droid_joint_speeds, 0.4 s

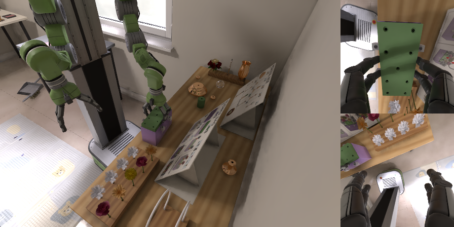R joints 33 -39 48 113 125 154 -171, 325 -306 1020, 18 8 -98, -21 -97 -12, 126, tips 18 -74 147, 18 74 147, -18 74 147, -18 -74 147. L joints -28 -2 32 65 141 117 2, 449 -4 875, -1 -1 -100, 97 23 -1, 72, tips 18 46 147, 18 -42 147, -18 -43 147, -18 45 147. Torso joints 842. Base. Camera 906 -484 1535, -44 57 -70, 78 62 2

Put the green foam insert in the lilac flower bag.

[0.00, 0.00, 0.00, 0.00, 0.00, 0.00, 0.00, 0.00, 0.000, 0.000, 0.000, 0.000, 0.000, 0.000, 0.000, 0.000, 0.000, 0.000, 0.000, 0.000, 0.00, 0.02, -0.03, -0.02, 0.03, -0.05, 0.02, 0.40, 0.000, 0.020, 0.001, 0.000, -0.040, 0.004, 0.000, -0.040, 0.004, 0.000, 0.049, 0.004, 0.000, 0.000, 0.000, 0.000]
